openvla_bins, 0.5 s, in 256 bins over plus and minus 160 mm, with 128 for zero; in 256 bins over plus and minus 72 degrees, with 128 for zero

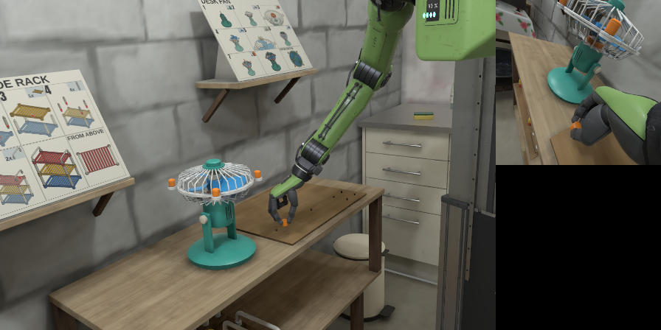R 112 165 1356, 9 98 18, -99 7 8, 9, tips 15 35 124, 23 59 126, 6 59 125, -10 43 56. Base. Camera 613, -7 -96 -27

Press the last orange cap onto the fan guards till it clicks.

78 83 162 134 170 140 0 128 128 128 128 128 128 128 128 128 128 128 128 128 128 128
